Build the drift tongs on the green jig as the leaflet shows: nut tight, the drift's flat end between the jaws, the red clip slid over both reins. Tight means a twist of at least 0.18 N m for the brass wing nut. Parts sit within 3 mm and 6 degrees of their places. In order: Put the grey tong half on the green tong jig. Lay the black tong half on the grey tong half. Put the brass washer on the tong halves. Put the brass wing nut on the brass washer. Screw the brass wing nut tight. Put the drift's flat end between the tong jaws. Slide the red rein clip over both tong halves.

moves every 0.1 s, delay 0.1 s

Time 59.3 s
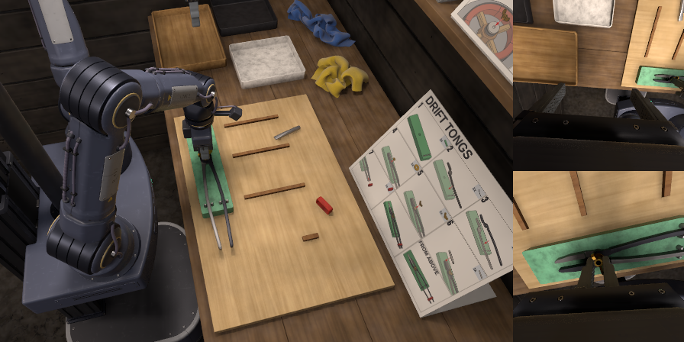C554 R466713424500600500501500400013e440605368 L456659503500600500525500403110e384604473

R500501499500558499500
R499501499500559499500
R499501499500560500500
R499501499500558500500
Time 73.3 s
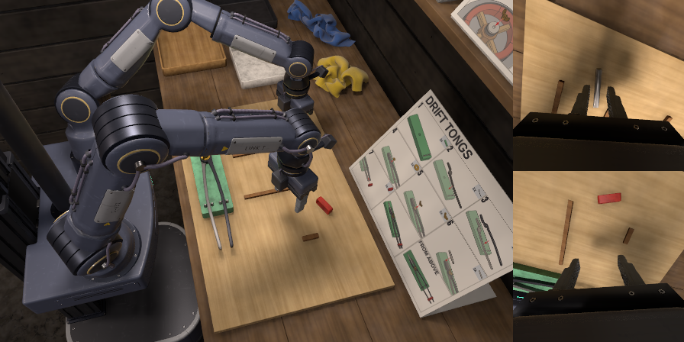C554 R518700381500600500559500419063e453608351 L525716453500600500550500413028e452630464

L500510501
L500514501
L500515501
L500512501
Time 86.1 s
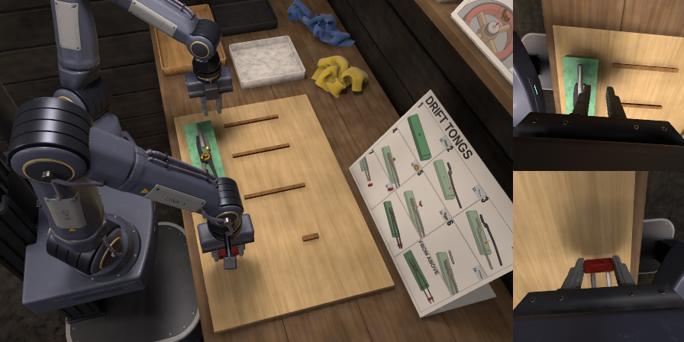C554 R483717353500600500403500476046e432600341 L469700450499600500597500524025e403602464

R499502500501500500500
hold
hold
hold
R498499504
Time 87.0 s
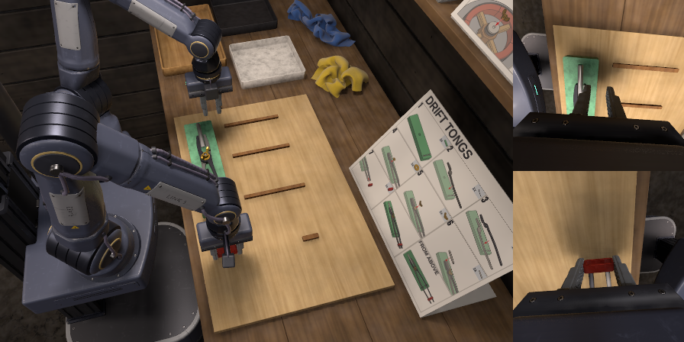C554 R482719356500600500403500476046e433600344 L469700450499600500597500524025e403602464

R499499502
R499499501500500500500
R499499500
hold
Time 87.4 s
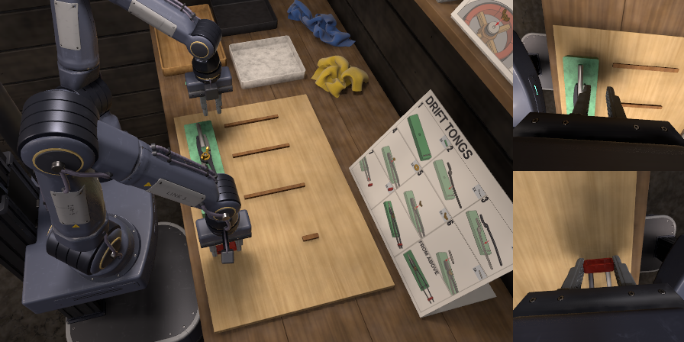C554 R482719358500600500403500476046e433600345 L469700450499600500597500524025e403602464

hold
R498499507
R496499515
R495499517
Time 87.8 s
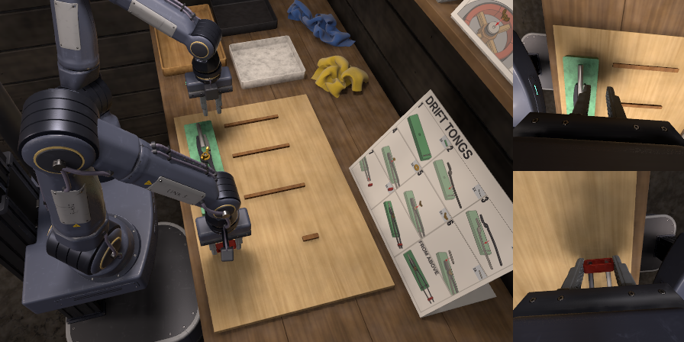C554 R482719360500600500403500476046e433600345 L469700450499600500597500524025e403602464

R495499515
R497499509
hold
hold
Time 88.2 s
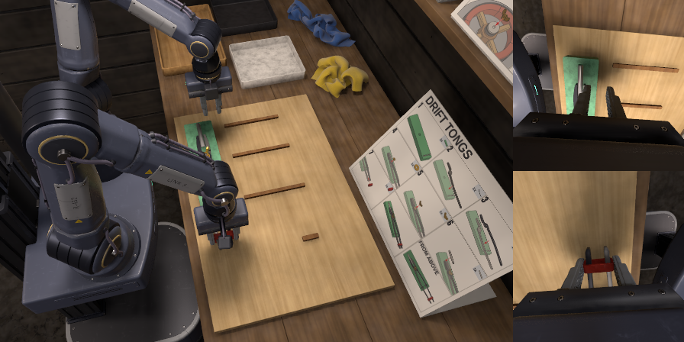C554 R480719365500600500403500476046e433600348 L469700450499600500597500524025e403602464

hold
hold
R499499500500500500514
hold
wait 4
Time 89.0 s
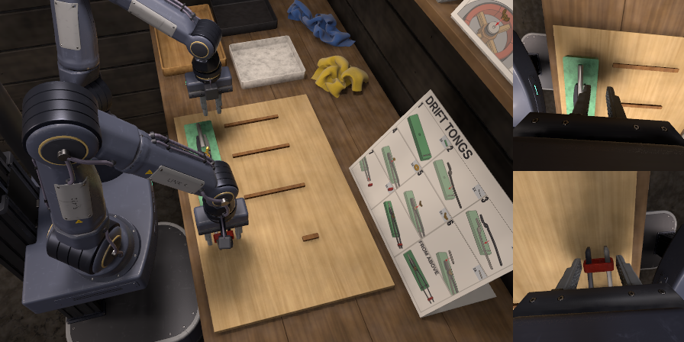C554 R480719365499600500403499476060e433600348 L469700450499600500597500524025e403602464

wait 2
R499490499
R500480499
R500469497
R501461494
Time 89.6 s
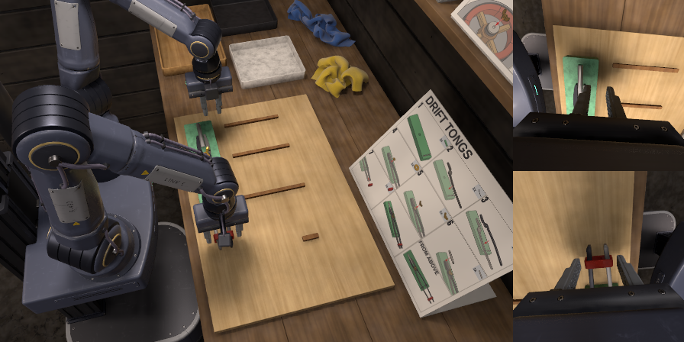C554 R480715365500600500403500476060e430600345 L469700450499600500597500524025e403602464

R504458484
R506461475
R505472476
R503482482
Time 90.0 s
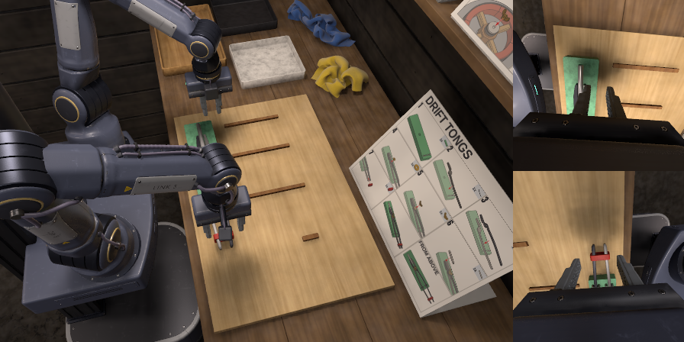C554 R482697358500600501403500476060e422601325 L469700450499600500597501524025e403602464

R501491491
hold
hold
L493505504500500500475
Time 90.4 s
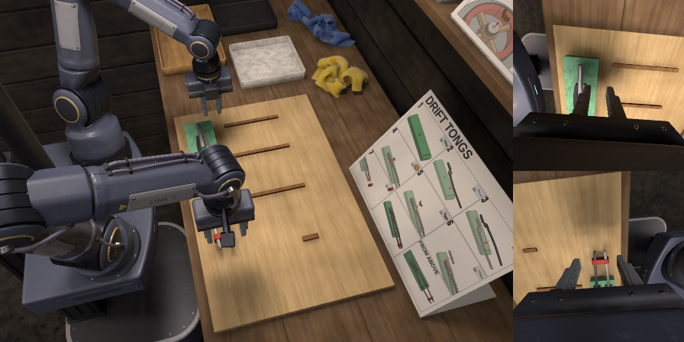C554 R483693354499600500403500476060e421603318 L469700450499600500597500524025e403602464

L485512509
R499499500 L476521514
L472527517
L477524514
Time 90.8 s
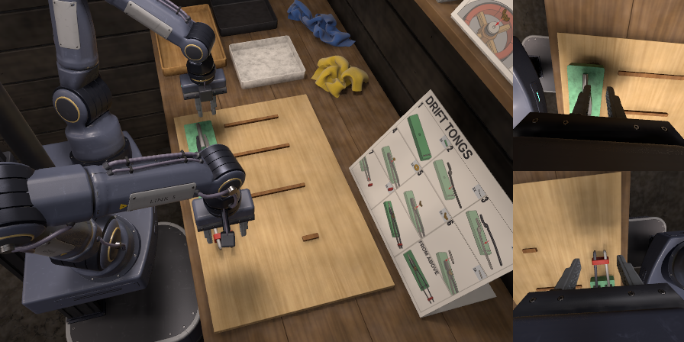C554 R483693354499600500403499476060e421603318 L463706454499600500597501524025e401602466

L486516508
L492508503
L497502501
hold
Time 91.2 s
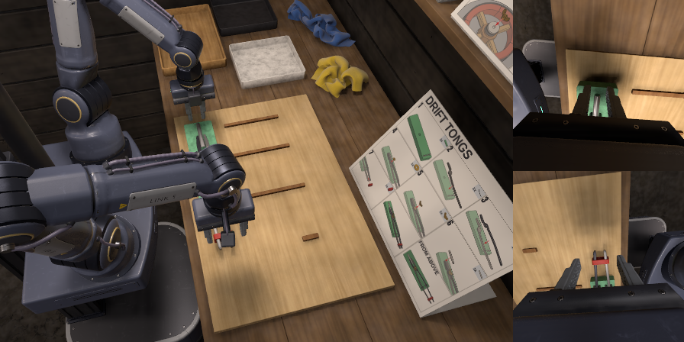C554 R483693354499600500403499476060e421603318 L457714458499600500597501524025e400602467

hold
hold
L499504499500499500500
L499508498
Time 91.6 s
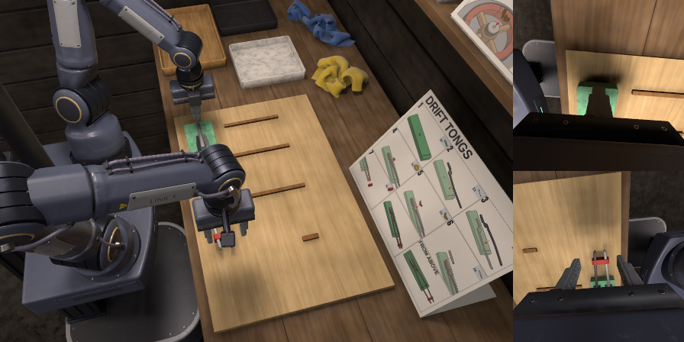C554 R483693354499600500403499476060e421603318 L457714458499600500597501524000e400602467

L499508498
L500506497
L500504496
L499501496
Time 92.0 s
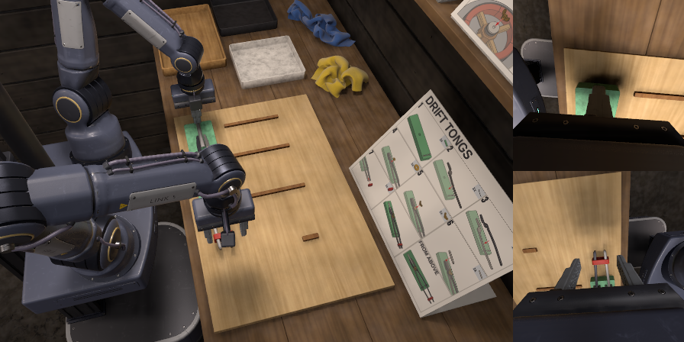C554 R483693354499600500403499476060e421603318 L457717457499600500597501525000e403602466

L499500498500500499500
hold
hold
hold
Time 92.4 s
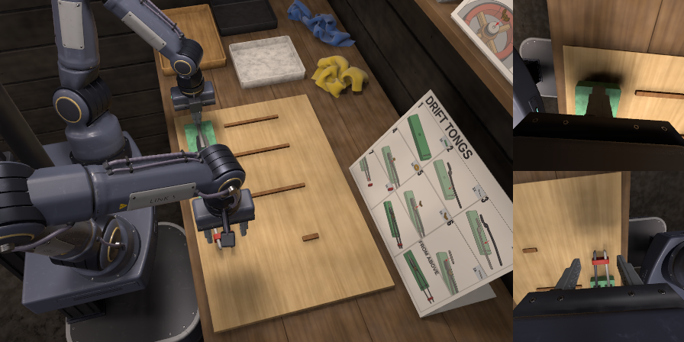C554 R483693354499600500403499476060e421603318 L457718456500600500597500525000e404602466

hold
L498494502
L498487503
L499478502
L500471499500500500540
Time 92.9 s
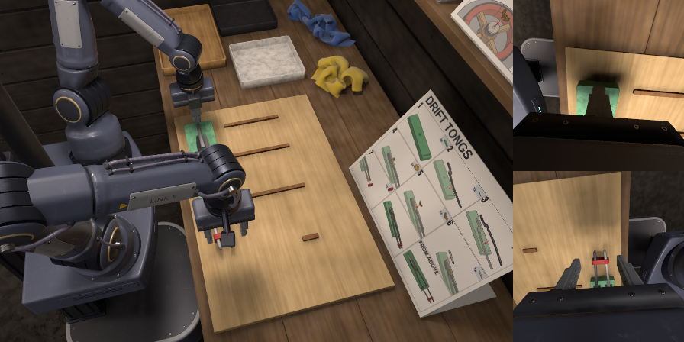C554 R483693354499600500403499476060e421603318 L457714457500600500597500525000e401602467

L501466492
L502466486
L502472486
L501483490
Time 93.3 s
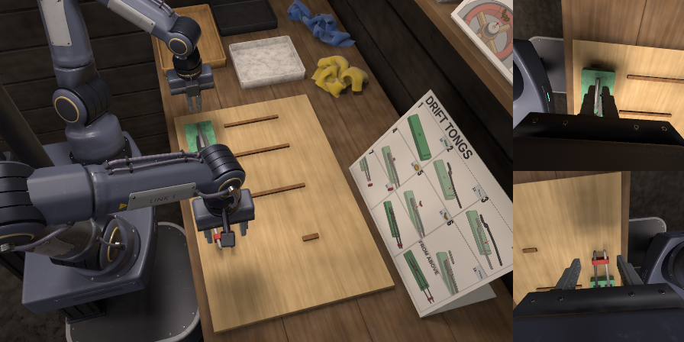C554 R483693354499600500403499476060e421603318 L458699453500600500597500525018e392602468

L500492495
hold
L499499500
hold
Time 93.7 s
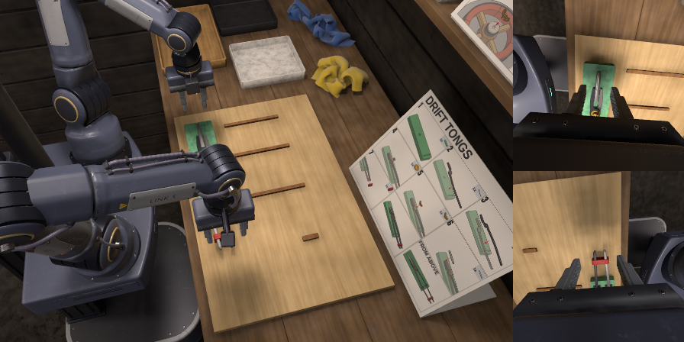C554 R483693354499600500403499476060e421603318 L458696451500600500597500525040e391602469

hold
hold
hold
hold
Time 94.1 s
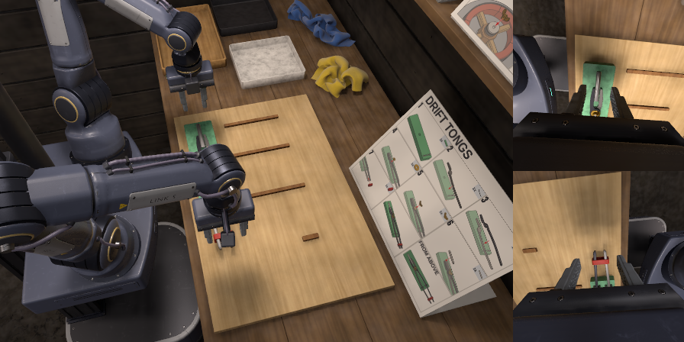C554 R483693354499600500403499476060e421603318 L458696451500600500597500525040e391602469

hold
hold
hold
hold
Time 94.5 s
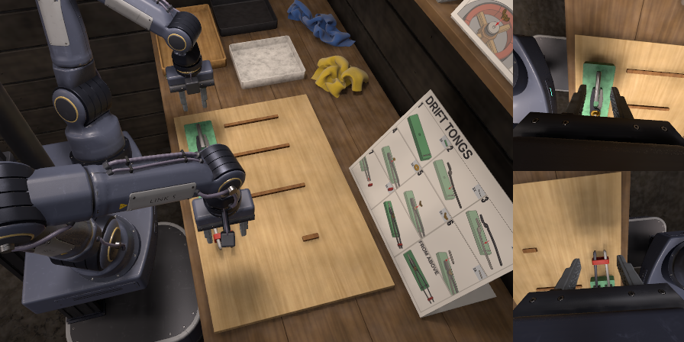C554 R483693354499600500403499476060e421603318 L458696451500600500597500525040e391602469

done
